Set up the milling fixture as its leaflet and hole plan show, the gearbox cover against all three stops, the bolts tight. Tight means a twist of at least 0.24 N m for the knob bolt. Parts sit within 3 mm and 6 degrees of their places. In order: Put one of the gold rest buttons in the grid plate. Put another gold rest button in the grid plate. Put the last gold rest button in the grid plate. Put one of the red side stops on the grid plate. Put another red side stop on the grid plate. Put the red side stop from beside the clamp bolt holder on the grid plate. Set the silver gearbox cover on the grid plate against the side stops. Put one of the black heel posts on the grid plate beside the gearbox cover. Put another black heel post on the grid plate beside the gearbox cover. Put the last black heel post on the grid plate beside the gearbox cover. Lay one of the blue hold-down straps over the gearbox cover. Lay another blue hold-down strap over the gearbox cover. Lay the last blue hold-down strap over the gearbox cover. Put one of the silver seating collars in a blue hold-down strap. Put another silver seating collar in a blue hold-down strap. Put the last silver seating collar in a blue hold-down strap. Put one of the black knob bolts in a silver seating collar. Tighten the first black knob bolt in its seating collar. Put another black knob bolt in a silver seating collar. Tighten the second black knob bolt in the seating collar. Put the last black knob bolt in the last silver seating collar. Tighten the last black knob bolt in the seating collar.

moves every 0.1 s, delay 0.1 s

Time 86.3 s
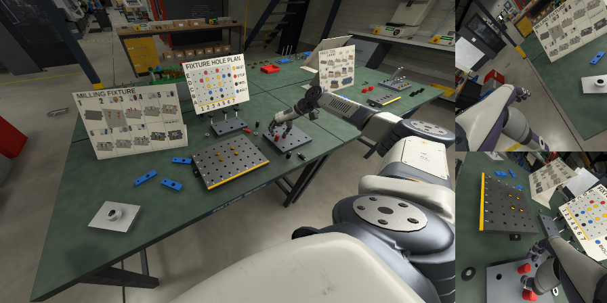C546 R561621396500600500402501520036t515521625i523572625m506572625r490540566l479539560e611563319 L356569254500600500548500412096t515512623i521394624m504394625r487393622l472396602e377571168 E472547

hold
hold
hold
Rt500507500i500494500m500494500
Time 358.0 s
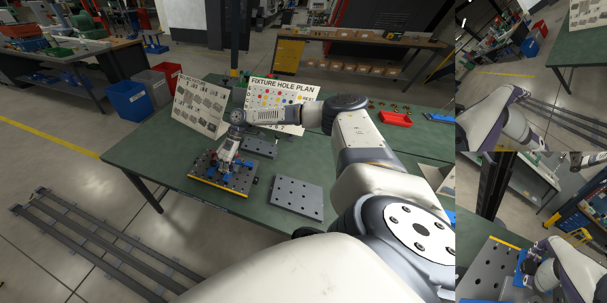C546 R501634353501600500429501429027t514525624i524568625m506566625r490541557l478542552e585557338 L356569254500600500548500412096t515512623i521394624m504394625r487393622l472396602e377571168 E472547

R500499499501551501500t504529491i498487496m500488496r500502499
R500500499501543501500t505530489i498486495m500487495e521483487 Le499500501
R499500499501538500500
R499500498501535500500t505529490i498486496
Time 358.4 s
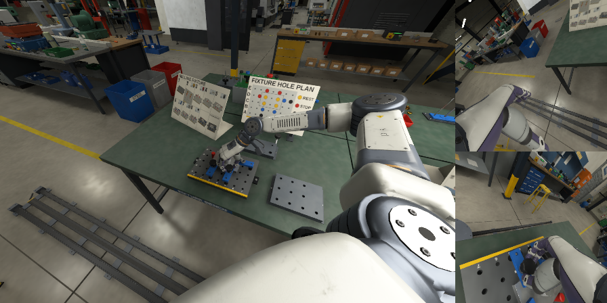C546 R501633353501600499401501488027t514525624i524568625m506566625r490543556l478542551e594551333 L356568254500600500548500412096t515512623i521394624m504394625r487393622l472396602e376571168 E472547

R499499498500531500500e503487497
R499499498500528501500
R499500498500528500500t505527491m500488496
R499500498501531500500t505526492i498488497m500489496
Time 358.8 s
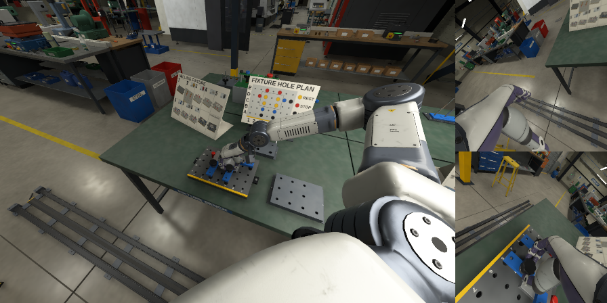C546 R501633353501600499403501524027t514525624i524567625m506566625r490543556l478542551e596548332 L356568254500600500548500412096t515512623i521394624m504394625r487393622l472396602e376571168 E472547

R499500498501535500500t505525492m500490496
R498500498501537500500t505524493i498489497
R498500499500544500500t505523493e485513510
R498500499500552499500t505522494m500490497
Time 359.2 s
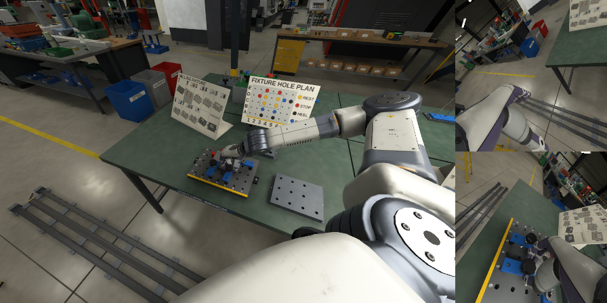C546 R501633353500600499423501563027t514525624i524568625m506567625r490543556l478542551e597553332 L356568254500600500548500412096t515512623i521394624m504394625r487393622l472396602e376571168 E472547

R498499499501558499500
R498500499501562499500t505524493e449515526
R498500499501562499500
R498500499501562499500e443514521
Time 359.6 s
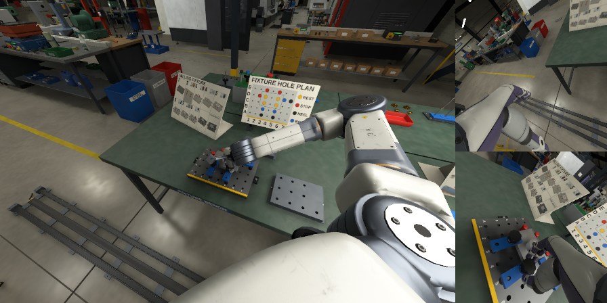C546 R501633353499600499494501600027t514525624i524568625m506567625r490543556l478542551e579559341 L356568254500600500548500412096t515512623i521394624m504394625r487393622l472396602e376571169 E472547

R498500500500562499500
R498499500500561499500e452517510
R498499500500548499500t506523493e464511506
R498499500500527499500
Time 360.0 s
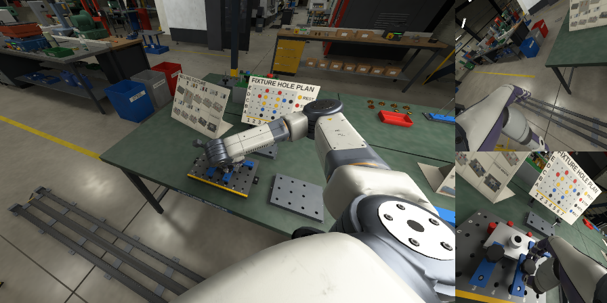C546 R501633353498600500561501580027t514525624i524568625m506567625r490543556l478542551e566564344 L356568254500600500548500412096t515512623i521394624m504394625r487393622l472396602e376571169 E472547

R498499500500508499500
hold
hold
R498500501t503516496i498491498m500493497
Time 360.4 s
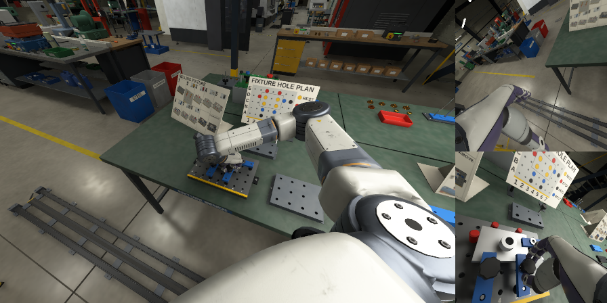C546 R501634353499600500578500563027t515525624i524568625m506567625r490543556l478542551e560566345 L356569254500600500548500412096t515512623i521394624m504394625r487393622l472396602e376571169 E472547

R498500501500496500500t501505499i499497499m500498499
R498501501500477500500t500499500i500501500m500501500
R498501501500455500500t500497500i500503500m500503500e528485497
R499500501500440500500t500494500i500505500m500505500
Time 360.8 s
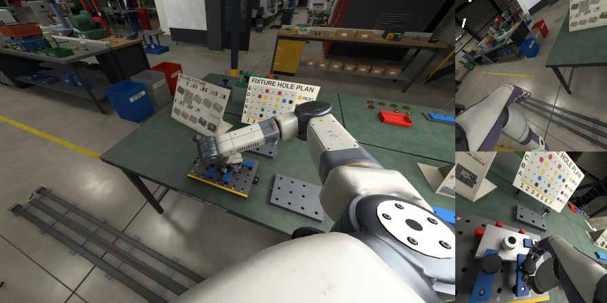C546 R501634353499600500566500575030t515524624i524570625m505569626r490543556l478542551e562565345 L356569254500600500548500412096t515512623i521394624m504394625r487393622l472396602e377571169 E472547

R500499500500437500500t500492500i500508500m501508500r500499502l500500503e549478488
R501499499500436500500t500494500i500505500m501507500r500498506l501498505
R500500499500436500500t500497500m501504500r500498504l500499503
R501500499500436500500m500500499r500497504l501498505e553487474
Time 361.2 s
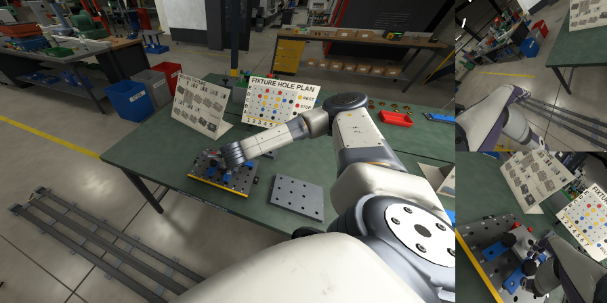C546 R501634353500600499479501598045t515517624i524577625m506577626r490541560l479540555e584556339 L356568254500600500548500412096t515512623i521394624m504394625r487393622l472396602e376571169 E472547

R501499500500438501500m500499500r500498503
R501499500500445501500t500501500r500499503e528481483 Le500499500
R500500501500454501500r500500502l500500502
R499500500500460501500r500500502e502477498
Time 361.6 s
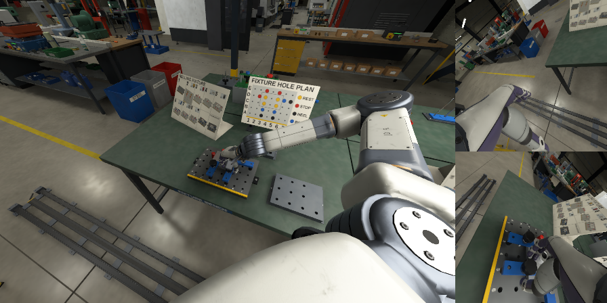C546 R501634353501600499424502565045t515517624i524577625m506577626r490539563l479539558e595552333 L356568254500600500548500412096t515512623i521394624m504394625r487393622l472396602e376571169 E472547

R499500501500465501500r500500502l500500501
R500499501500471501500r500501501
R500499502500475500500r500501501
R501500501501476500500e497500502
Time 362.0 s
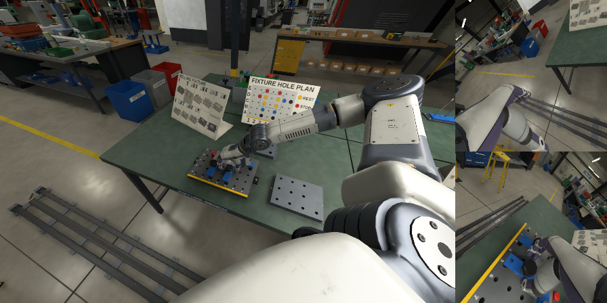C546 R501634353501600499404501526044t515517624i524577625m506577626r490540565l479539560e594544333 L356569254500600500548500412096t515512623i521394624m504394625r487393622l472396602e377571168 E472547

R500500501500476500500e503515500
R501501499500472500500e506528499
R500500500500465500500e500532503
R500500499500459501500e492532506 Le500501500
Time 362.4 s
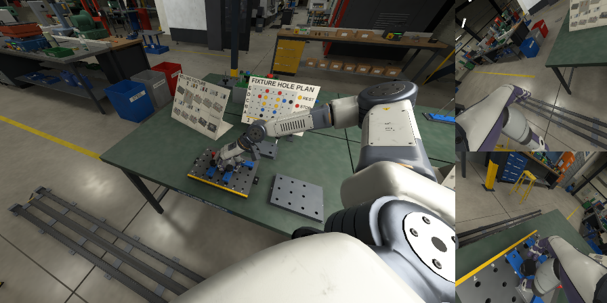C546 R501634353501600500400501492044t515517624i524577625m506577626r490540566l479539560e593548334 L356569254500600500548500412096t515512623i521394624m504394625r487393622l472396602e377571169 E472547

R499500500499452501500
R499499500499445500500
R499500500500439500500
R499500500500437500500e448506522
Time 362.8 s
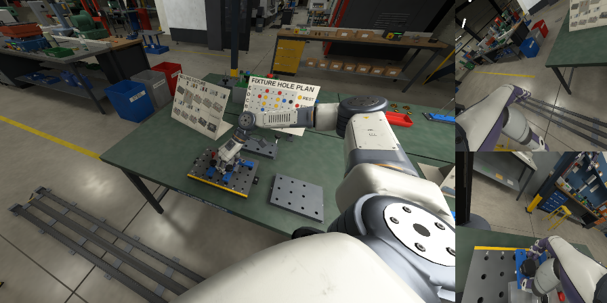C546 R501633353500600500433500426044t515517624i524577625m506577626r490540566l479539560e583558340 L356568254500600500548500412096t515512623i521394624m504394625r487393622l472396602e376571169 E472547

R499501500500437500500
R500500500501436499500e445498517
R500501500501437499500e448496513
R500500501501437499500e453489509
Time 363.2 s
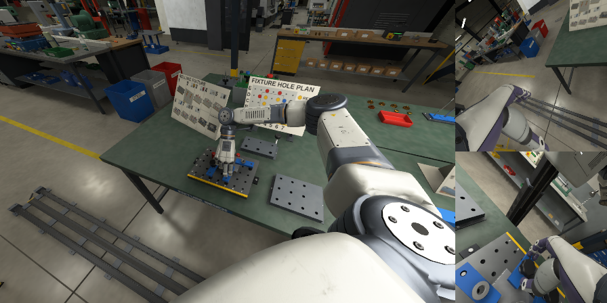C546 R501634353499600500499500400044t515517624i524577625m506577626r490540566l479539560e568559344 L356569254500600500548500412096t515512623i521394624m504394625r487393622l472396602e377571168 E472547

R500500501501437499500
R501500501501437499500e465488504
R501500501501450499500
R501499502501473499500
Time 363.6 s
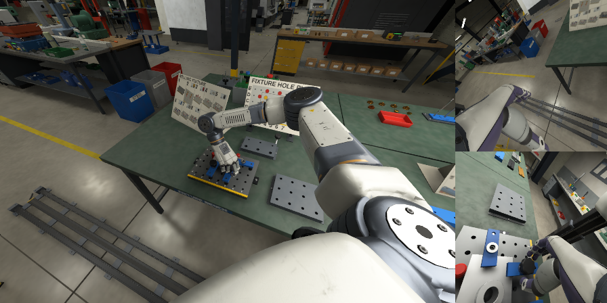C546 R501634352499600499572500431044t515517624i524577625m506577626r490540566l479539560e553556347 L356569254500600500548500412096t515512623i521394624m504394625r487393622l472396602e377571168 E472547

hold
hold
hold
Rt500507500i500493500m500492500
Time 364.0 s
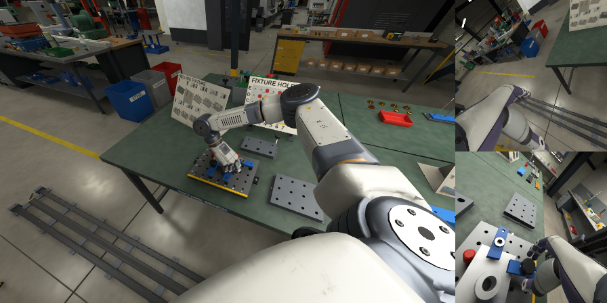C546 R501633353500600500581500441044t515517624i524577625m506577626r490540566l479539560e550554347 L356568254500600500548500412096t515512623i521394624m504394625r487393622l472396602e376571168 E472547

Rt501504500i500498500m500498500
Rt501516497i499492499m500492498r500500498l500500498
Rt500504500i500495500m500494500r500500501l501500500
Rt500498500m500495500r500500501
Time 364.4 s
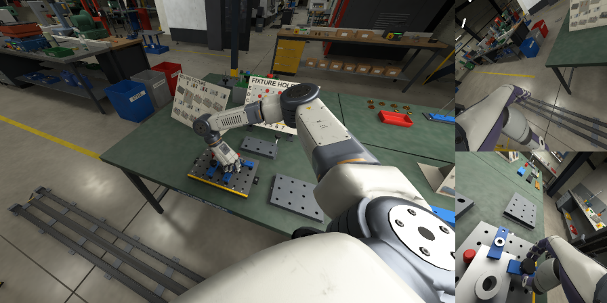C546 R501633353500600500581500441031t515525624i523571625m506570625r490540565l479539559e550554347 L356568254500600500548500412096t515512623i521394624m504394625r487393622l472396602e377571169 E472547

Rt500502500i500499500m500499500r500500501l500500501
Rt502518495i499493498m500494497r500501498l500500498
Rt503532489i498487496m500488495r500500497
R500500500500505500500t504535487i498484495m499486494r500500497l501500497
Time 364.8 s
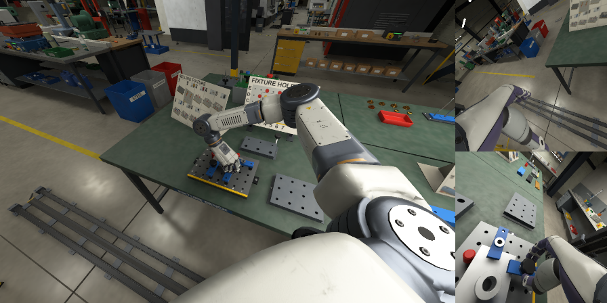C546 R501633353500600500581500441029t515525624i523569625m506568625r490540565l479539558e550554347 L356568254500600500548500412096t515512623i521394624m504394625r487393622l472396602e376571169 E472547

R500500500501525500500t504534487i498482495m499484494r500500497l501500497
R501500500501546500500r500500497e518506499
R501500500500558500500r500500497l500500498
R501500500500561500500r500500497l500500498
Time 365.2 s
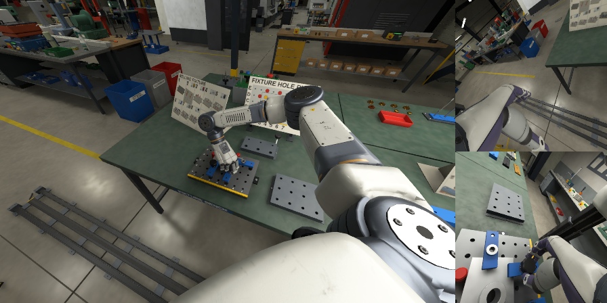C546 R501634353500600501545501411026t514526624i523569625m505567625r490540561l479539555e556556347 L356569254500600500548500412096t515512623i521394624m504394625r487393622l472396602e377571168 E472547

R500500499500562500500t504532488i498483495m500487495l500500498e544504492
R500500499500562501500t504530489i498485495m500488495r500501497l500501498
R500500499500562501500t504528490i499486496m501489496l500501498e551498486
R500500498500563501500t504526491i499487496m501490496
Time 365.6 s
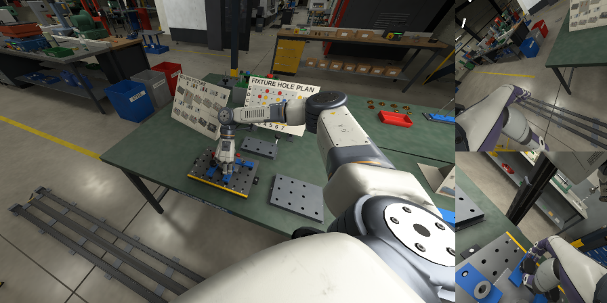C546 R501634353501600501475501403027t514526624i523569625m505567624r490541558l479540553e568558344 L356569254500600500548500412096t515512623i521394624m504394625r487393622l472396602e377571168 E472547

R500500498500562501500t504524492i499488497m500491497r499501499l500501499e551492480
R500500498500560501500
R500500498500555501500t504523493i498489497m500492497l500501499
R500500498500549501500r500501499e528486484 Le500499501
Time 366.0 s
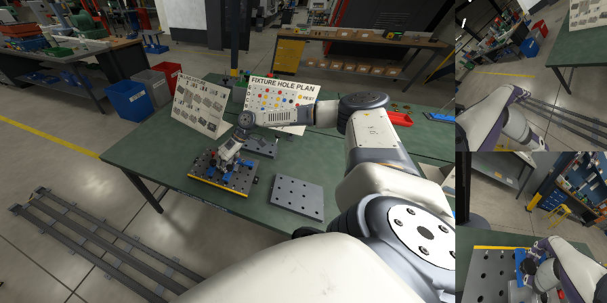C546 R501633354501600500413501451027t514526624i524568625m506567625r490541557l478541551e586555338 L356568254500600500548500412096t515512623i521394624m504394625r487393622l472396602e376570168 E472547

R499500498500542501500t505526492i498488497m500491497
R499500498500536501500
R499500497500532500500t506528490i498487496m500489496r500501499e505483496
R499500497500528500500
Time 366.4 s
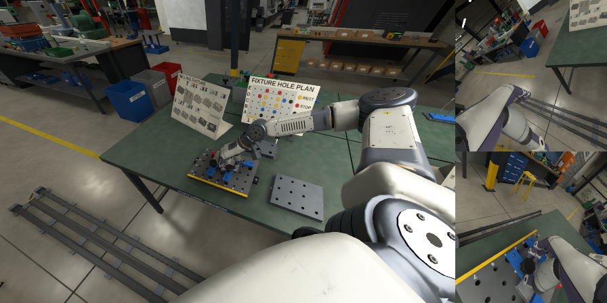C546 R501633354501600499400501508027t514526624i524569625m506567625r490542556l478542551e595549333 L356568254500600500548500412096t515512623i521394624m504394625r487393622l472396602e376571169 E472547

R498500497500528500500
R498500497500529500500
R498500497501531500500
R498500497501533500500t507528490
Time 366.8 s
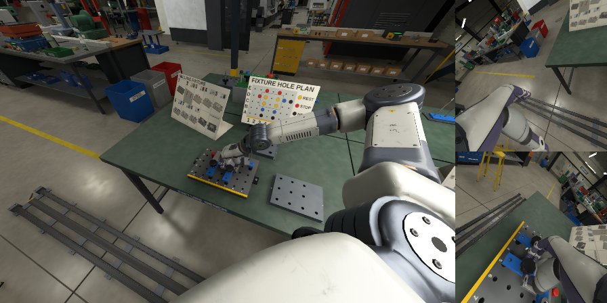C546 R501634353501600499408501539027t514526624i524568625m506567625r490543556l478542551e596548332 L356568254500600500548500412096t515512623i521394624m504394625r487393622l472396602e376571169 E472547

R497500497501537500500
R497500498500545500500i497486496e484512511
R497500498501553500500
R497500498501558500500
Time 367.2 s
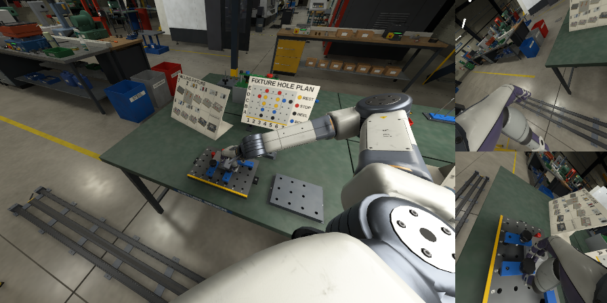C546 R501634353500600499448501586027t514526624i523569625m506567625r490543556l478542551e592554335 L356568254500600500548500412096t515512623i521394624m504394625r487393622l472396602e376571169 E472547

R496500499501561500500e449514526
R496500499501561500500t507529490e444515524
R496500500501561499500e444517520
R497500500500562499500e447520514
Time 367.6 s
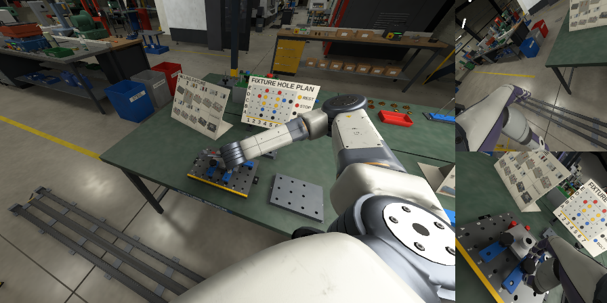C546 R502634353499600499515501599027t514526624i523569625m506567625r490543556l478542551e578559341 L356568254500600500548500412096t515512623i521394624m504394625r487393622l472396602e376571169 E472547

R497500500500558499500
R497500501500538499500t509527491
R498500501500517499500
Rt512525492i498487497
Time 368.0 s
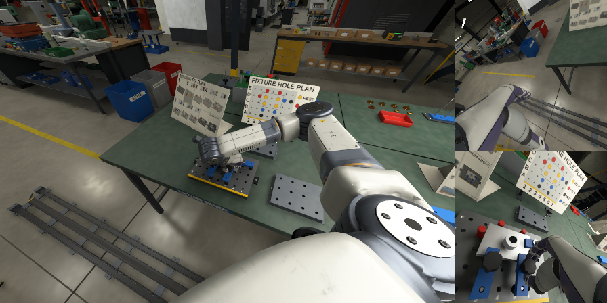C546 R501634353500600499570501571027t511527624i524568625m507568625r490543556l478542551e563566345 L356568254500600500548500412096t515512623i521394624m504394625r487393622l472396602e377571169 E472547

hold
Rt513524492i498488497m499489496
Rt506512497i499494498m499495498
Rt499500500i500500499m500501500
R498501500500488501500t500498500i500502500m500502500e506493500
R499501500500468501500t500496500i500504500m501504500
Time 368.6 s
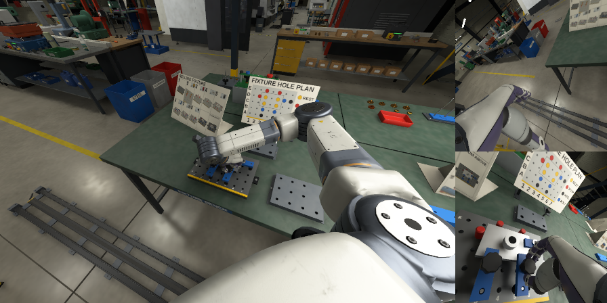C546 R501634353500600500571500570028t510526624i524569625m506569625r490543556l478542551e562566345 L356568254500600500548500412096t515512623i521394624m504394625r487393622l472396602e376571169 E472547

R500500500500451500500t503491500i500508500m500507500r500498502l500499502
R500500500500445500500t503492500i499508500m500507500r500499503l500499503e542483490
R501500499500443500500t504495500i499503500m500504500r500498507l501498506
R501500499500443500500m499500500l500500504
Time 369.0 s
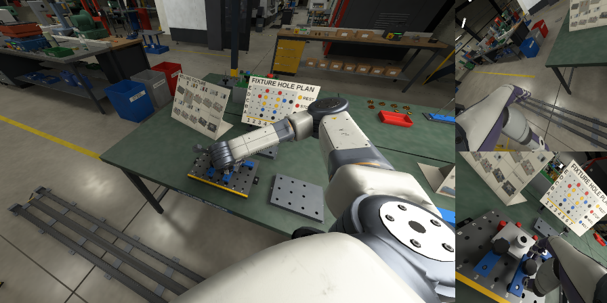C546 R501634353500600499526501597043t512518624i524577625m507576625r490541557l478541552e573561343 L356568254500600500548500412096t515512623i521394624m504394625r487393622l472396602e377571169 E472547

R501499500500444501500m500499500r500499503l500500502e548485478
R500499500500444501500m500499500r500500502l500500502
R500499500501456501500r500500502
R500499500501476501500
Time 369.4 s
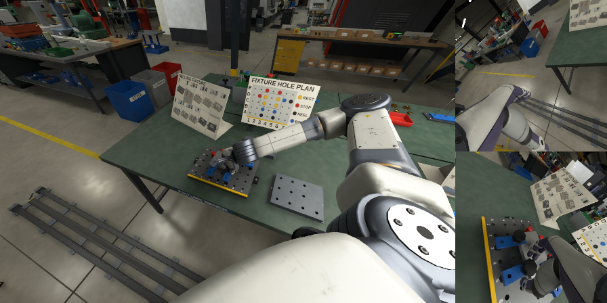C546 R501633353501600499454501589045t514517624i523576625m506577625r490540563l478540556e590555336 L356568254500600500548500412096t515512623i521394624m504394625r487393622l472396602e376571169 E472547

Rr500500502l500500502
Rr500500502
hold
Rt501504500i500496500m500495500l501499501
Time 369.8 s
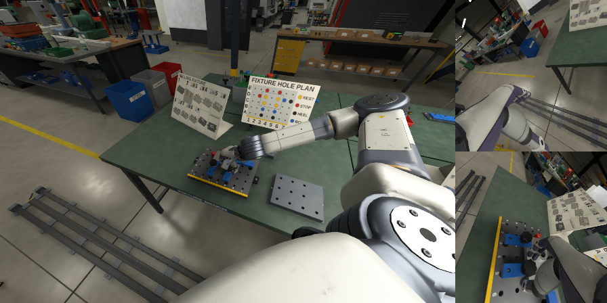C546 R501633353500600500436500577045t514517624i523576625m507577625r490540566l478540559e594554333 L356568254500600500548500412096t515512623i521394624m504394625r487393622l472396602e376571169 E472547

hold
Ri501496500m500495500
Rt500503500i500496500m500495500
Ri500496500m500495500
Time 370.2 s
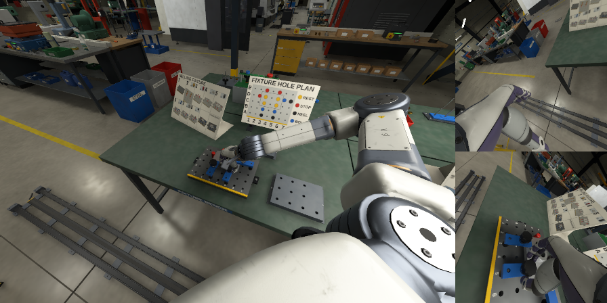C546 R501633353500600500436500577037t515520624i523572625m507572625r490540566l479539560e594554334 L356568254500600500548500412096t515512623i521394624m504394625r487393622l472396602e376571169 E472547

Rt500503500i500496500m500495500
Rt500503501i500496501m499500500
Rt500498501
Ri500495500
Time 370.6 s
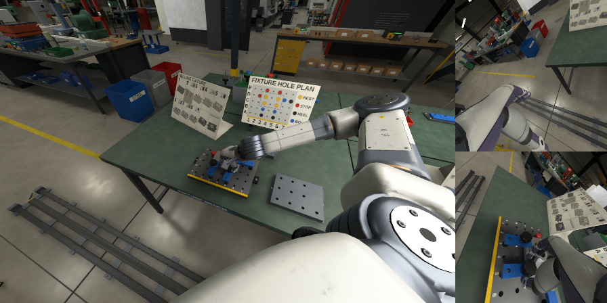C546 R501633353500600500436500577031t515522624i524568626m506569626r490540566l479539560e594554334 L356568254500600500548500412096t515512623i521394624m504394625r487393622l472396602e376571169 E472547

Rt500502499i500498499m500498499
R500501500500502500500t501514497i499493498m500493498r500500498l500501498
R501501500500508500500t502525493i498489496m500489496r500500497l500500497
R501500500500515500500t502527492i498486496m500488496l501500497
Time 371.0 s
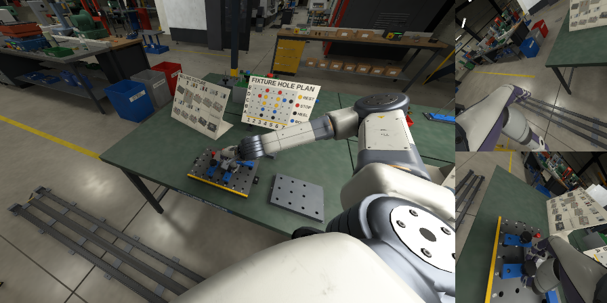C546 R501633353500600500439500579028t515524624i524565625m506568625r490540564l479539558e594554334 L356568254500600500548500412096t515512623i521394624m504394625r487393622l472396602e376571169 E472547

R500500500500519500500r500500497l501500497
R500500500500520500500t504528491i498485495m500486494r500500497
R501500500500520500500t506532489i497485494m499484493l500500498e484501509
R502500500500520500500t509535487i497484494m499482492r500500497l500500498
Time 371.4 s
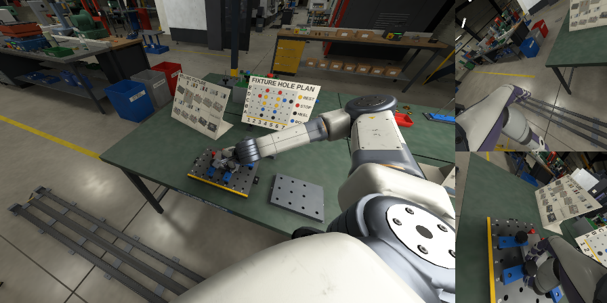C546 R501633353500600500458500591026t510525624i524564625m507568625r490540561l479539555e591556336 L356568254500600500548500412096t515512623i521394624m504394625r487393622l472396602e377571169 E472547

R502500501500520499500t511535487l500500498
R502500500500519499500t512534487m499481492r500501497l500501498
R503500500500513500500t513534487l500501498
R503500500
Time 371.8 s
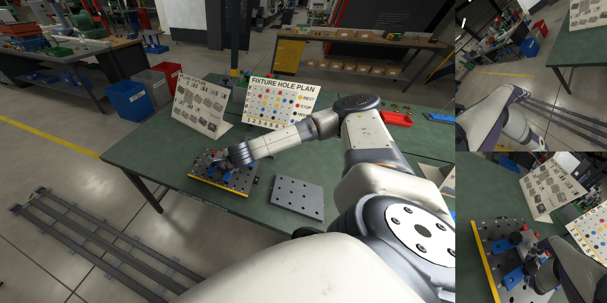C546 R501634353499600500481500598026t509525623i524563625m507569625r490541558l479540553e584557339 L356568254500600500548500412096t515512623i521394624m504394625r487393622l472396602e377571169 E472547

Rt515534487m498480492r499501498l500501499
hold
hold
R502500500499509499500t516535486i497484494r500502499l500501499
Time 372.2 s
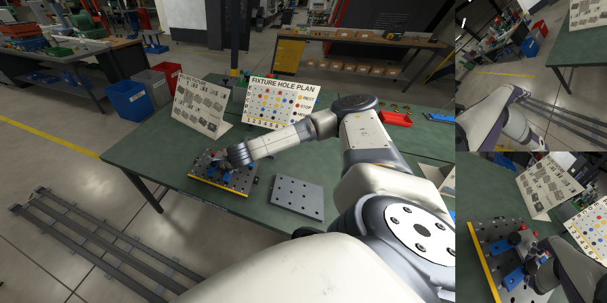C546 R501634353499600500482500598026t510525624i524563625m506569625r490542557l478541552e584557339 L356568254500600500548500412096t515512623i521394624m504394625r487393622l472396602e377571169 E472547

R502500500499516499500
R502500500500514499500
R502500500500507500500
R502500500500503500500
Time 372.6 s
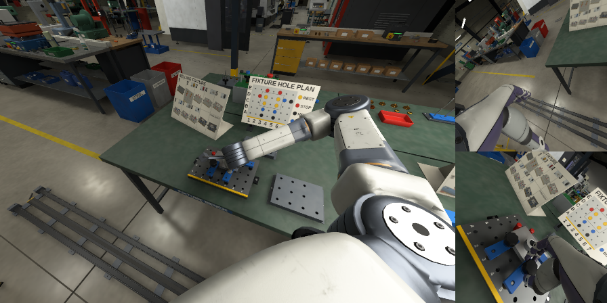C546 R501634353500600500496500600025t511526624i525563625m506569625r490543556l478542551e581558340 L356568254500600500548500412096t515512623i521394624m504394625r487393622l472396602e377571169 E472547

Rt516534486i496483494
hold
hold
hold
hold
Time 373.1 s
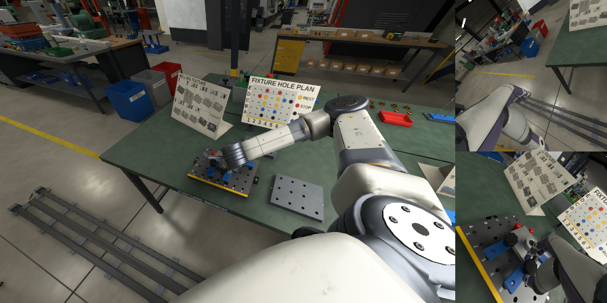C546 R501634353500600500496500600025t513526624i526563625m506569625r490543556l478542551e580559341 L356568254500600500548500412096t515512623i521394624m504394625r487393622l472396602e377571169 E472547

R502500500500509500500t516535485i495483493m499480491
R502500500500516500500
R501500500499515500500
Rt501525490i496483494m500479491
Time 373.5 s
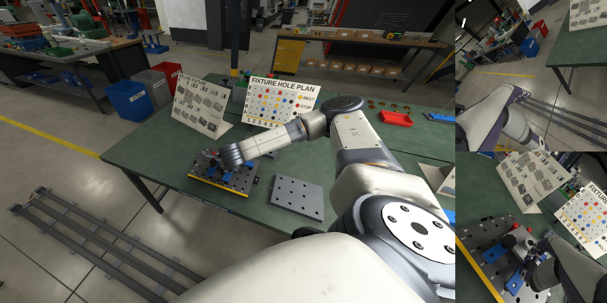C546 R500634353499600501508499600009t530540619i524560624m505567624r490543556l478542551e578559341 L356568254500600500548500412096t515512623i521394624m504394625r487393622l472396602e377571168 E472547

Rt489507498i498490496m501486494
Rt489506499i498487496m500484494
R504499492500500499500t489508498i498486495m500483494
Ri497484494m500482493
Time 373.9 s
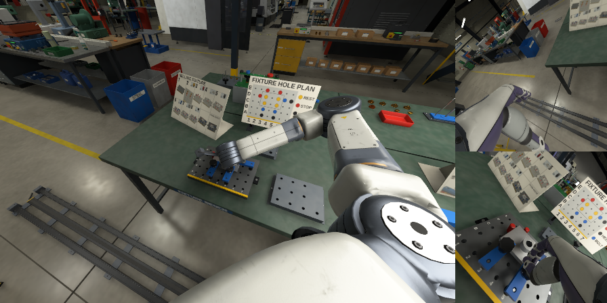C546 R500633354499600500512500599000t530553615i523558624m505563624r490543556l478542551e577560341 L356568254500600500548500412096t515512623i521394624m504394625r487393622l472396602e377571168 E472547

Rt490509497i497483494m500481492
Rt491504499i498486495m499484493r500500501l500500501
Rt489488505i501499499m499496497r500499502l501498502
Rt487470508i501513500m499510499r500499505l501497504
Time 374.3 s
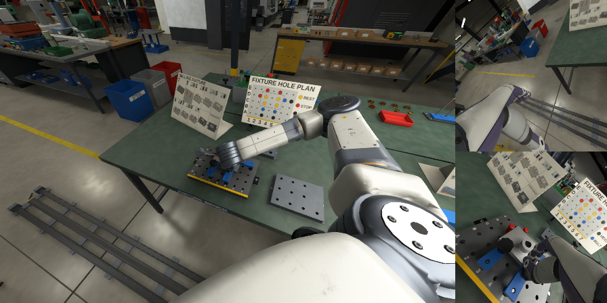C546 R500633354499600501512499599000t530554616i523558625m507562626r490543557l478542552e577560341 L356568254500600500548500412096t515512623i521394624m504394625r487393622l472396602e377571168 E472547

Rt487468509i501513501m500514500r500498505l501498508
Rt486460509i501516501m500515500r500499504
Rt485456508m500508501l500500504
Rt480460502i500505500m500502500r500500502l500500502
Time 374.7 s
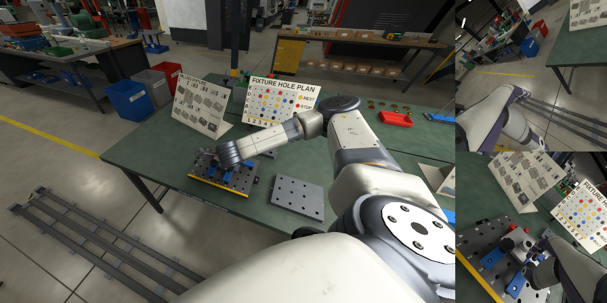C546 R501633353500600500512500599032t523527623i524573626m507576625r490541562l479539559e577560342 L356568254500600500548500412096t515512623i521394624m504394625r487393622l472396602e377571169 E472547

Rt492488500r500500502
Rt500506500r500500502
Rt504513501r500500502
Rt504510501
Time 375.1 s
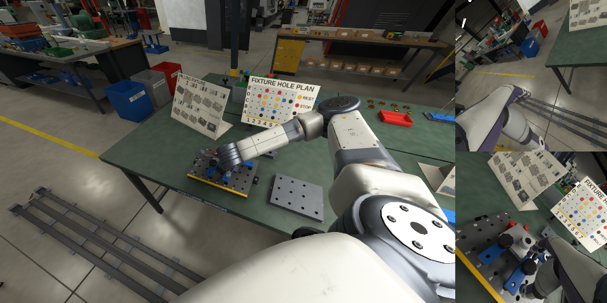C546 R501634353500600500512500599052t512510624i524576626m506577625r490541564l478539560e576560342 L356568254500600500548500412096t515512623i521394624m504394625r487393622l472396602e376571168 E472547

Rt502505500
Rr500499501
hold
R500500500500488500500e509493497
